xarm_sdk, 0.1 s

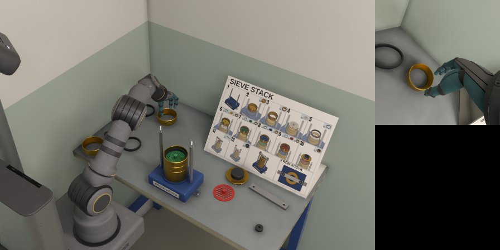R 613 131 80, 1 0 -100, 100 -8 1, 49, tips 13 12 107, 17 67 106, 4 80 106. Base. Camera -506 -713 1207, 63 42 -65, 56 -83 1
arm.set_servo_cartesian([612.6, 131.1, 79.7, 179.6, 0.0, 85.3])
arm.set_gripper_position(515)
arm.move_thumb(13.5, 12.0, 106.9)
arm.move_index(17.0, 66.9, 106.5)
arm.move_middle(3.5, 79.8, 106.0)
base.move(0.0, 0.0, 0.0)

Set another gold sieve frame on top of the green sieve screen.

arm.set_servo_cartesian([621.0, 142.4, 65.9, 179.6, 0.0, 85.1])
arm.set_gripper_position(732)
arm.move_thumb(12.5, -3.0, 104.9)
arm.move_index(18.0, 76.9, 105.4)
arm.move_middle(3.5, 80.5, 105.0)
base.move(-0.1, 0.0, 0.0)
